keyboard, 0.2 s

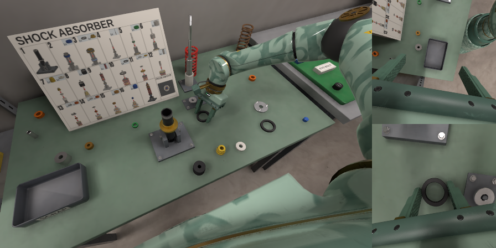R 69 528 387, -24 94 -25, -70 1 72, 53. L -429 184 113, 32 94 14, 39 0 -92, 110. Camera 543, 0 84 55, 100 0 0

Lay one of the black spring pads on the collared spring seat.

R> a2 r23 s2 e1 x1
